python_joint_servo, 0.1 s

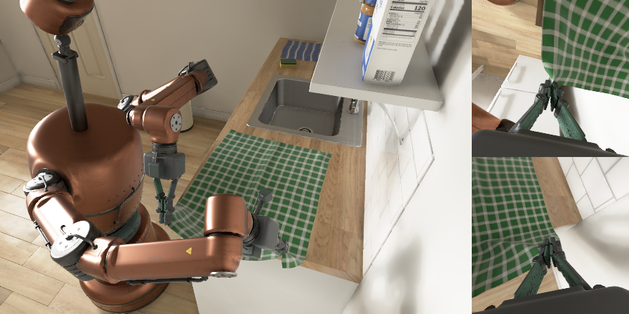R joints 112 55 -68 41 -70 82 -77, 865 -204 1046, 38 41 -83, 92 -8 38, 2. L joints 133 37 -70 99 114 -69 6, 542 -214 1047, 10 -45 -89, 99 2 10, 3. Torso joints 177. Camera 895 -621 1721, -25 70 -67, 95 33 -1
right.servo_j([1.958, 0.966, -1.188, 0.708, -1.222, 1.431, -1.346])
right.gripper.move(0.002)
left.servo_j([2.314, 0.639, -1.224, 1.721, 1.990, -1.205, 0.104])
left.gripper.move(0.003)
torso.move(0.177)

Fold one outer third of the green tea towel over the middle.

right.servo_j([1.912, 0.987, -1.151, 0.645, -1.161, 1.456, -1.432])
right.gripper.move(0.000)
left.servo_j([2.317, 0.578, -1.238, 1.687, 1.946, -1.161, 0.123])
left.gripper.move(0.006)
